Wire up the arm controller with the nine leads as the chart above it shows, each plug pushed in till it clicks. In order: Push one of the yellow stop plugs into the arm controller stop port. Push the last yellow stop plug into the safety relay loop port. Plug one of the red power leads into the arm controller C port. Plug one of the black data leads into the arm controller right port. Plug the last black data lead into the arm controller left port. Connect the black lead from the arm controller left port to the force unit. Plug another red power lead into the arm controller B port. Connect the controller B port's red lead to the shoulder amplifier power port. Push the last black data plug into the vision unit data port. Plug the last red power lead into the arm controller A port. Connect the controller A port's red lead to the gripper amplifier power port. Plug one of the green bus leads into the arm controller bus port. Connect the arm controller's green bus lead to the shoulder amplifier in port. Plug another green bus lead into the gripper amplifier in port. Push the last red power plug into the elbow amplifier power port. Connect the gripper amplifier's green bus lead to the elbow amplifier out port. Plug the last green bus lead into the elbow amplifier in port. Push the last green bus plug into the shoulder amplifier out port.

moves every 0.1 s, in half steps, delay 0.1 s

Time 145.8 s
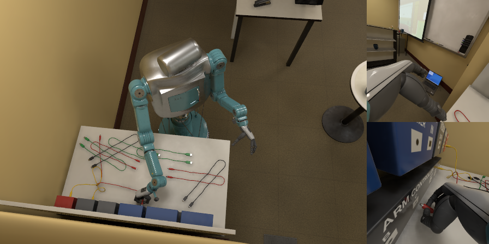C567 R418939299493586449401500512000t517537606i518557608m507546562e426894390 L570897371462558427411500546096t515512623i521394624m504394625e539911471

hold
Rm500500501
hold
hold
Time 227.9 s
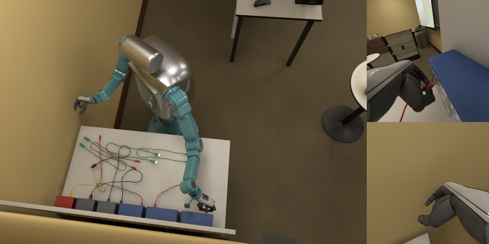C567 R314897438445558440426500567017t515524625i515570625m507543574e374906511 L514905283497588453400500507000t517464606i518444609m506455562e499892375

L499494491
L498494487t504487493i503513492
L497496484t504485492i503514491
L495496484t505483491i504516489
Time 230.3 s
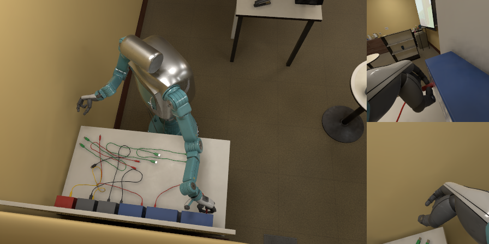C567 R330879428461537416409500542017t515524625i515570625m507543574e374906515 L514905282497588453400500507004t516467606i518441609m506455562e498891374

R549432447469458511500 L506484540t500507501i499492499m500501506e519514525
R547434448470458509500 L498470569498504499500t501503499m500500506e526526542
R547434448468460506500 L487460590496510501500t501500500i500499500m500500506e523534556
R547434453467460504500 L459464596496516501500m500500506e511538563
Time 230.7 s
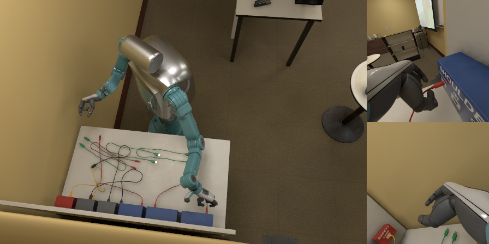C567 R342864416487515402401500514017t515524625i515570625m507543574e371905514 L513899295495587451400500510013t517473606i517433608m506456569e502896382

R550436458468458502500 L430476590493518502500e497536558
R554438465468458500500 L406490578493520502500m500500503e487534551
R558438471467460497500 L396500566493522502500e479530544
R564436479468460494500 L391508556495522503500e475524538
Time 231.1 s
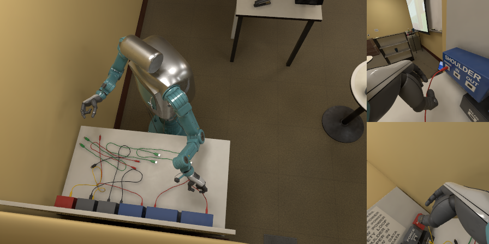C567 R355849408516491402401500484017t515524625i515570625m507543574e367903512 L495896312488584448403501524013t517473607i517433608m506457574e500903394

R569436483469458492500 L385510548494524504500e470520532
R571436488470458490500 L382512543492524504500e470520528
R575434489470460488500 L380516538492524506500e466518525
R577430486473460487500 L380518536492524506500
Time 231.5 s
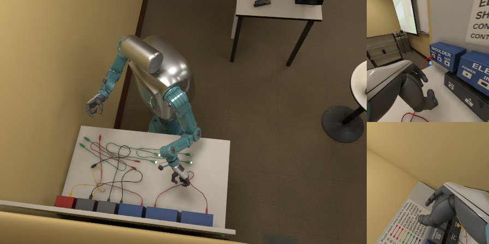C567 R371834405542468415411500455017t515524625i515570625m507543574e365901507 L470898321477581446408500540013t517473607i517433608m506457574e494907400

R578430482473460485500 L382518537492524506500e443520538
R572434480476464484500 L384518539492524506500e451516534
R563440477480468485500 L384518544494524506500e466510525
R550450477485474487500 L387520547494522506500e472506520
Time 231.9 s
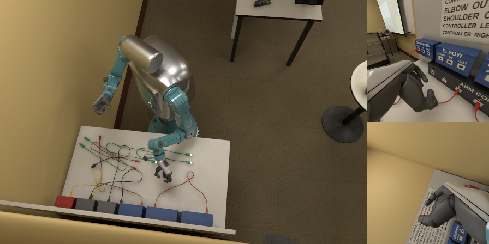C567 R387819402558448437426500433017t515524625i515570625m507543574e367899495 L444902329465577446417500555013t517473607i517433608m506457574e485911406

R538462481491480491500 L387520547494522506500e467506523
R522476491494490494500 L395518543494520504500e466506520
R508490496 L405516538494518504500e472502509
R501500498500500500500 L422514531496514505500e479500499
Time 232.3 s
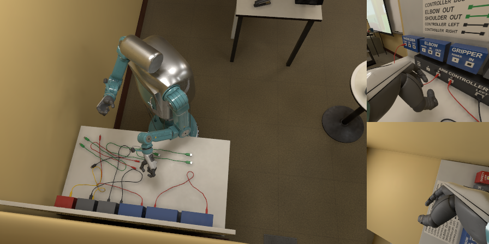C567 R393813400560442445432500426017t515524625i515570625m507543574e369897488 L422906339455573449425501566013t517473607i517433608m506457574e478912410

L440510522499510504500e482498498
L465506511499506502500e487500500
L486504504
hold
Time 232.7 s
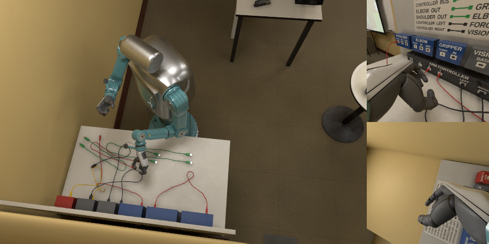C567 R393813400560442445432500426017t515524625i515570625m507543574e369897488 L413907342452572450428500570013t517473607i517433608m506457574e475911410

L500500500
hold
Lt500501502i499498503
Lt501509511i498489513
Lt501521517i498474517
Lt500533515i499467512
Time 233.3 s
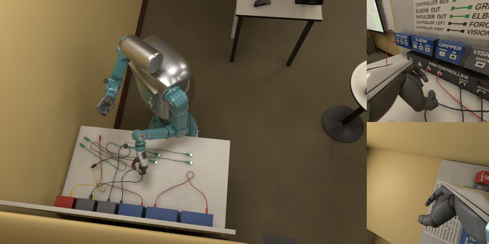C567 R393813400560443445432500426017t515524625i515570625m507543574e369897488 L413908342451572450429500570027t518481617i515421621m506457574e475911410

Lt497531506i500477504
Lt498520500i501489500
Lt498509498i501495499
Li500497499
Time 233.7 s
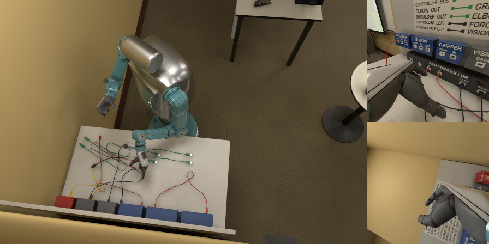C567 R393813400560443445432500426017t515524625i515570625m507543574e369897488 L413908342451572450429500570070t516511623i516396624m506456574e475911410

hold
hold
B504497494
B512491479
B521483461
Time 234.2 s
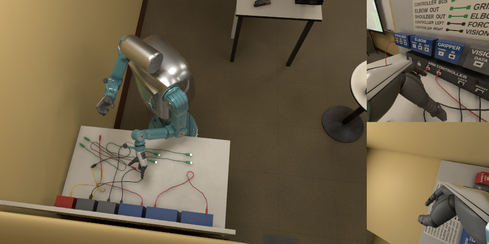C567 R389813401559443443430500428017t515524625i515570625m507543574e367897490 L407907343450572452431500572070t515512623i515397625m506456574e470911409

B529477447
B532474441
B531475444
B526479453
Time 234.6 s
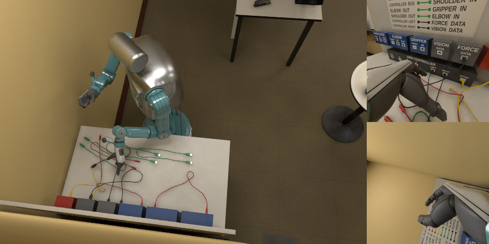C567 R358813414548443434419500441017t515524625i515570625m507543574e353897505 L367908353443572461444500583070t515512623i515397625m506456574e441911408

B518486467
B507494485
hold
hold
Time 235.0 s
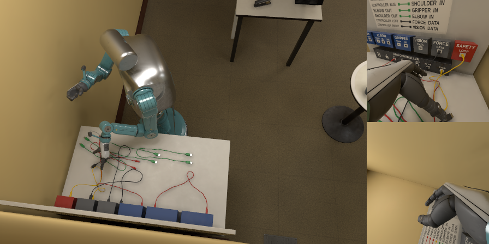C567 R349813420544443431416500446017t515524625i515570625m507543574e348897512 L353908359440572464449500586070t515512623i515397625m506456574e430911409

hold
hold
hold
hold
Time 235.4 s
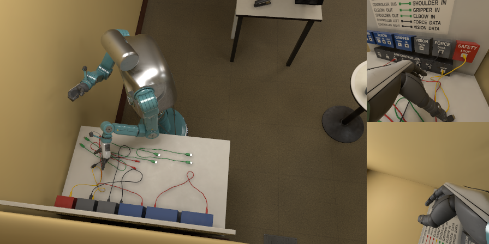C567 R349813419544442431416500446017t515524625i515570625m507543574e349897511 L354908358440572464449500586070t515512623i515397625m506456574e431911408

L492512510t500498501i500503501
L480526521500498500500t500493502i500509501
L473540531499496502500t500489501i500512500e493500502
L470548534499494502500t500488501i500510500e492498497
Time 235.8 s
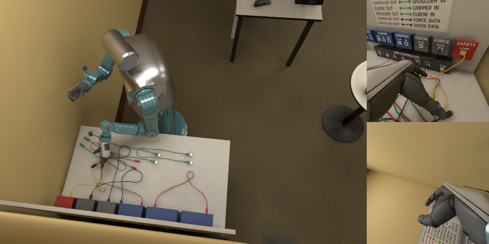C567 R349813419544442431416500446017t515524625i515570625m507543574e349897511 L350912362440571463448500585060t516506625i515406626m506456574e430912410

L470552526499494502500t500490500i500509500e489500507
L471550518499496502500t499490499i500512500e485500512
L478542508t500489500i500511500e491498495
L485530499t500489500i500510500e495496477
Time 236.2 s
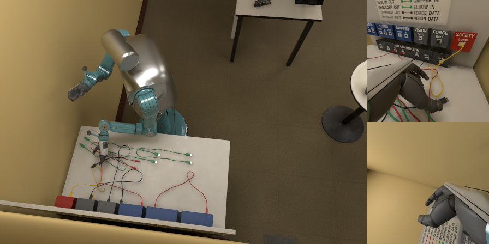C567 R349813419544442431416500446017t515524625i515570625m507543574e349897511 L344923366441571461445500583040t515493624i515419626m506456574e428911411

L493516496t500489500i500511500e498496480
L499506497t500490500i500505500e499498491
Lt500491500i500506500
Lt500500499i500505499
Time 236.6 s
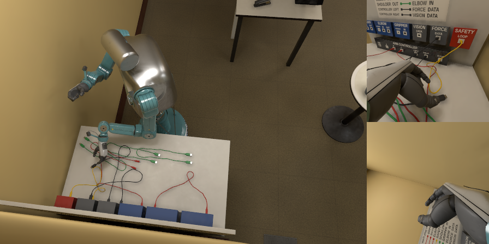C567 R349813419544442431416500446017t515524625i515570625m507543574e349897511 L344925366441571461445500583024t515481625i515427626m506456574e428911408

Lt501489498i502517496m500500498
Lt500497500i500501500m499500500
hold
L503500499t500497500i500500501m500500501
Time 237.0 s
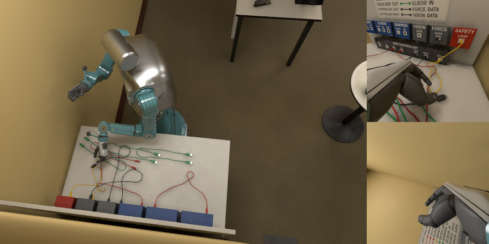C567 R349813419544443431416500446017t515524625i515570625m507543574e349897511 L344925366441571461445500583016t516476624i516434625m506457574e428911408

Lt499500500i499497500
hold
hold
L479496495t500499500i500502500
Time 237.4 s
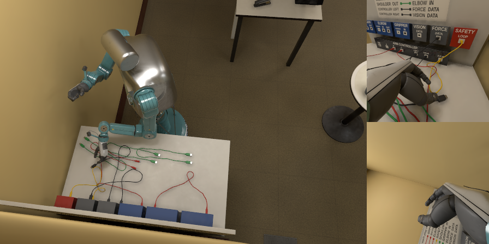C567 R349813419544443431416500446017t515524625i515570625m507543574e349897511 L344925365441571461445500583016t515475624i515431625m506456574e428911408

L456494487t501492499i501509499m500500498
L444502483t500497500i500502500m499500500e446488486
L446516484t501488497i501510497m500500498e451484471
L464532488500498500500t499503501i499495501m500500501e470486475
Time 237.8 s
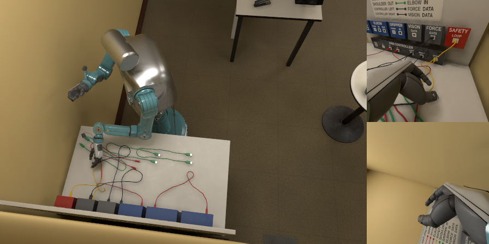C567 R349813419544442431416500446017t515524625i515570625m507543574e349897511 L334926362441571461445500583008t515470623i516437624m506457573e418909405

L483544494e489492482
L496544499e502496482
L500536500m500500501e504498489
L500528500
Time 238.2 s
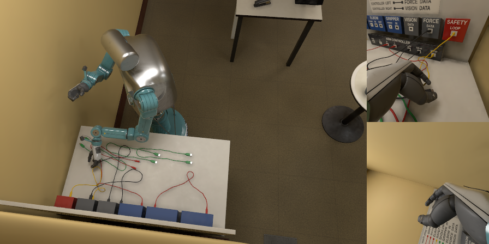C567 R349813419544443431416500446017t515524625i515570625m507543574e349897511 L331935362442571460444500583014t515473625i515432626m506456574e417907401

L500524500
L501514498
L504506495
L508502488
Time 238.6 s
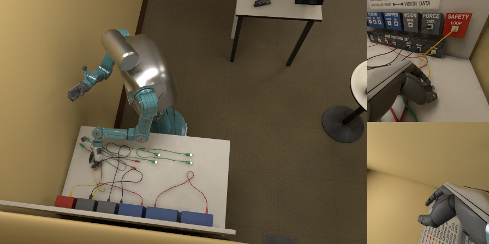C567 R349813419544443431416500446017t515524625i515570625m507543574e349897511 L332938361441571460444500583014t515474625i515432626m506457574e418908401

L511500485
L511500485
L511502487
L508506496
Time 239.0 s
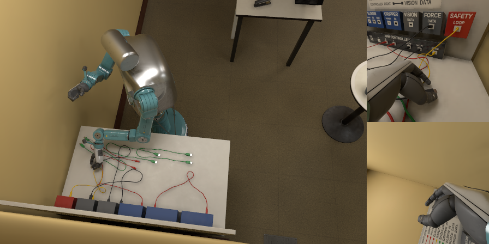C567 R349813419544443431416500446017t515524625i515570625m507543574e349897511 L334938358441571461444500583014t515474625i515432626m506457574e420908400

L505510504
L501512509
L501514509
L500512506
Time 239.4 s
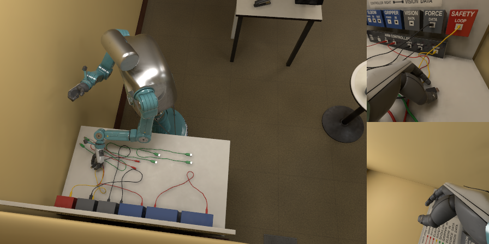C567 R349813419544443431416500446017t515524625i515570625m507543574e349897511 L335941359441571460444500583014t515474625i515432626m506457574e421908401

L501510503
Lt500501500
hold
L500506500
Lt499502500
Lt499498500i500503500
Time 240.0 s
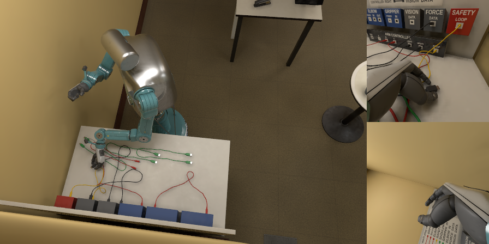C567 R349813419544443431416500446017t515524625i515570625m507543574e349897511 L335941359441570460444500583014t516473624i515433626m506457574e421908401

Lt499495500i500505500
Li500506500
Lt499495500i500507500
Lt499495500i500507500
Lt499495500i500507500
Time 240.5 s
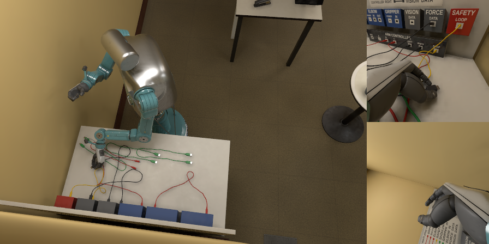C567 R349813419544443431416500446017t515524625i515570625m507543574e349897511 L335941359441570460444500583006t516469625i516438626m506457574e421908401

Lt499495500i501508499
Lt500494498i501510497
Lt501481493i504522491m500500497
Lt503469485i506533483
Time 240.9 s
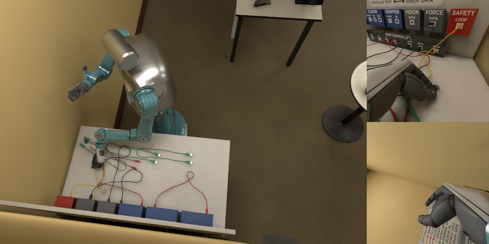C567 R349813419544443431416500446017t515524625i515570625m507543574e349897511 L335941359441570460444500583003t516467625i516441626m506457574e421908401

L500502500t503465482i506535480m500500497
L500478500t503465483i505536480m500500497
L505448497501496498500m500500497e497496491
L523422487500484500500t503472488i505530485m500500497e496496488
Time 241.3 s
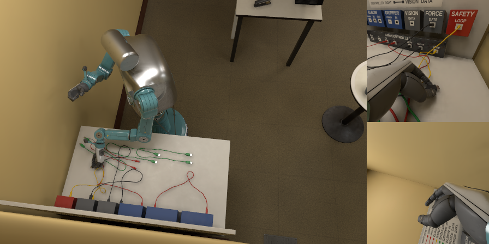C567 R349813419544443431416500446017t515524625i515570625m507543574e349897511 L335936359442571460443500582001t516466624i516442626m506456570e421908401

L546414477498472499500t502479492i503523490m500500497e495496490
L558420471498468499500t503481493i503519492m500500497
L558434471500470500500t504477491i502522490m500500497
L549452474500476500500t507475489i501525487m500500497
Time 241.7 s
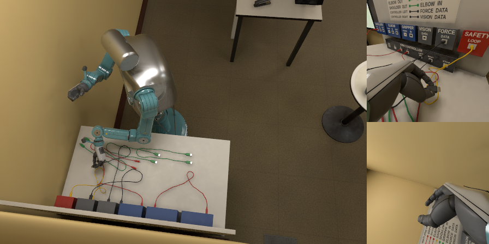C567 R349813419544442431416500446017t515524625i515570625m507543574e349897511 L347920354451571449428500569000t512464624i518444625m506456566e420907399

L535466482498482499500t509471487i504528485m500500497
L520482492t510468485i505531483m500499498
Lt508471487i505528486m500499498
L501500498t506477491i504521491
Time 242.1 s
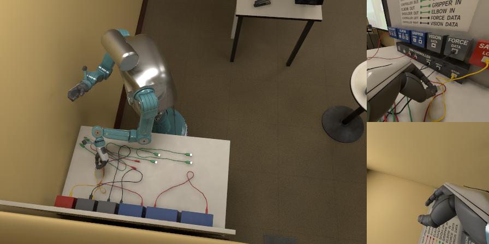C567 R349813419544443431416500446017t515524625i515570625m507543574e349897511 L352915351455570445422500563000t517465624i516444625m506456563e421907398

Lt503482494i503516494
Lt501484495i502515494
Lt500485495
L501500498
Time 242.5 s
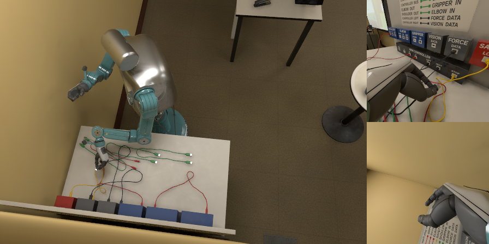C567 R349813419544443431416500446017t515524625i515570625m507543574e349897511 L352915351456570445422501563001t518465624i516443626m506455563e420907398

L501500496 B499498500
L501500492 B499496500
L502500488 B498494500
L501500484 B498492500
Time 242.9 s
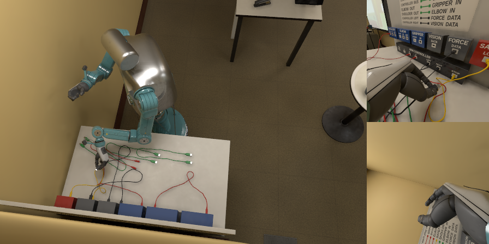C567 R349813421544443431416500446017t515524625i515570625m507543574e349897513 L352915351456571445422501563001t518465624i516442626m506455563e421907399

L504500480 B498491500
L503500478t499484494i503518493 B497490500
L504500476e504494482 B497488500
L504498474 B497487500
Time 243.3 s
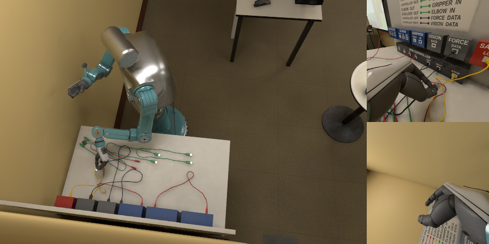C567 R349813426544443431416500446017t515524625i515570625m507543574e348897518 L352915351456571445422501563002t518466624i516442626m506455563e421906401

L506500470 B496486499
L504502468 B496485499
L506500468 B496485500
L504498468 B496485500
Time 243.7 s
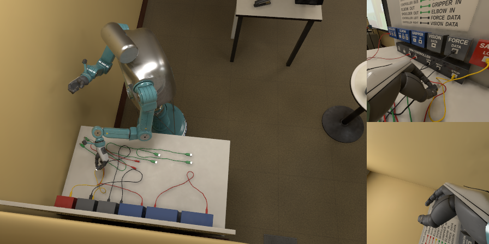C567 R347813433544443431416500446017t515524625i515570625m507543574e347897524 L352915351456570445422501563003t518467624i516442626m506455563e421905404

L504500468 B496485500
L506500468 B496485500
L506500470t498483494 B496486500
L506500470 B497486499
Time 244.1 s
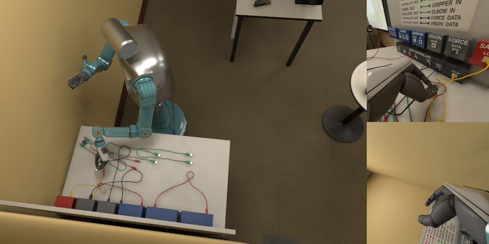C567 R346813439544442431416500446017t515524625i515570625m507543574e346897531 L352915351456571445423501563003t517467624i516442626m506455563e421904409

L505500472 B497487499
L502500475 B497488500
L503498478e501492484 B497490500
L504498480 B497491500
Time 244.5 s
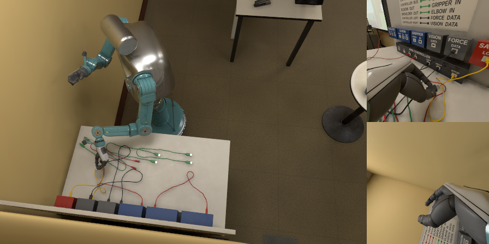C567 R345813445544442431416500446017t515524625i515570625m507543574e345897537 L352915351455571445423501563003t515467624i516442626m506455563e420903411

L503500484 B498493500
L502502488 B499494500
L501500490 B499496500
hold
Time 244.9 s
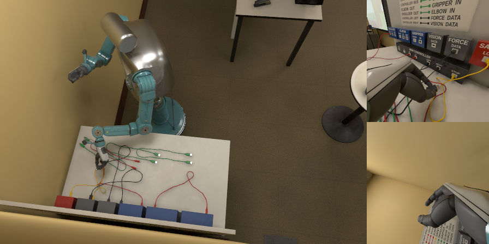C567 R345813448544442431416500446017t515524625i515570625m507543574e345897539 L352915351456571445423501563003t515467624i516442626m506455563e420903413

hold
Lt502482494
hold
hold
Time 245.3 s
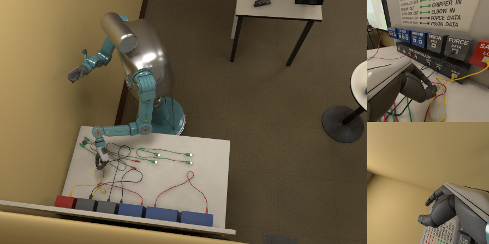C567 R345813447544443431416500446017t515524625i515570625m507543574e345897539 L352915351455571445423501563003t515467624i516442626m506455563e420902413

hold
hold
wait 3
L519492487500494500500
L541482472500486500500
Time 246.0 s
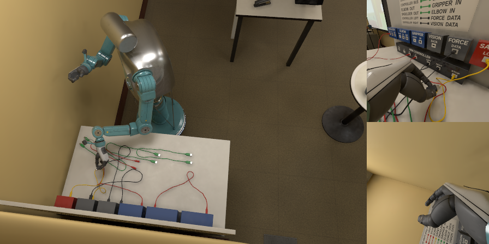C567 R345813448544443431416500446017t515524625i515570625m507543574e345897539 L352915351456571445422501563003t515467624i516442626m506455563e421902412

L561472455503478499500
L576466443503470499500
L582464431503464499500e505480466
L579464421503462499500e497472459
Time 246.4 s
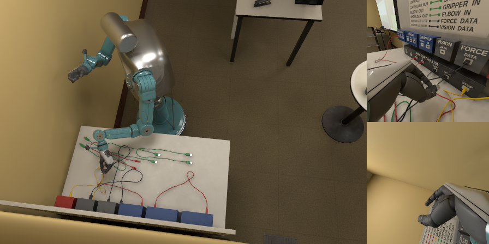C567 R345813448544443431416500446017t515524625i515570625m507543574e345897539 L367909340467571438412500548003t515467624i516442626m506455563e423900407

L565468408503462499500e479464455
L548474400503464499500t503481493i504520492e463454452
L527482401503468499500t503477491i504523490e450446454
L507490410500474500500t503474489i505526488
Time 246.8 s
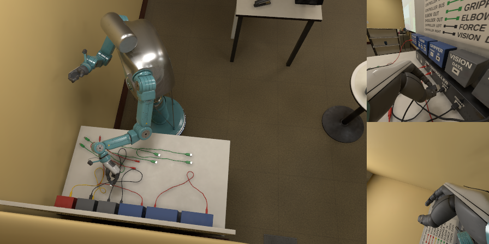C567 R345813448544443431416500446017t515524625i515570625m507543574e345897539 L380903320485573433403500522003t516467624i517442626m506455563e416890397

L496496429500484500500t503471487i503530485
L494498449t505468485i504533482
L496498473t506465483i507535480
hold
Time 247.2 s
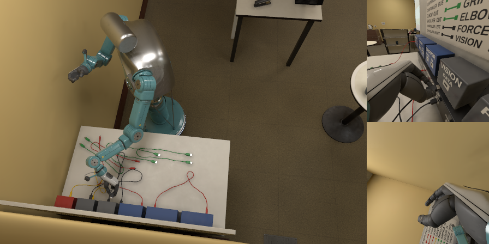C567 R345813448544442431416500446017t515524625i515570625m507543574e345897539 L380902306492574433401500512002t515466624i516442626m506455562e408882393

Lt505468485i507532483
Lt504474489i505526488m500499499
Lt503482494i503518493
Lt503483494i503517493
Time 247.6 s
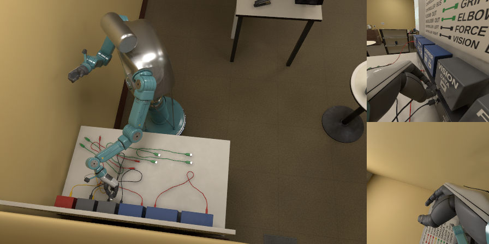C567 R345813448544443431416500446017t515524625i515570625m507543574e345897539 L380902306491573432401500513003t516466624i516442626m506455562e408882393

L498500499t502483494
L496500501m500500501
hold
hold
